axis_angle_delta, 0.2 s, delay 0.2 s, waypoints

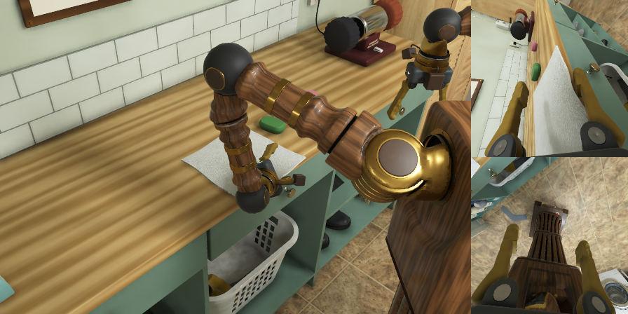R 359 64 1078, 0 0 -100, 0 -100 0, 100. L 373 375 911, 90 -35 -27, -41 -41 -82, 80. Camera -526 487 1626, 79 0 -61, 1 -100 1

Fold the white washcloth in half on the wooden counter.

right position: 0.0 0.0 0.0; rotation: 0.51 -0.85 -0.09 0.1
left position: 0.0 0.0 0.0; gripper: 2.5
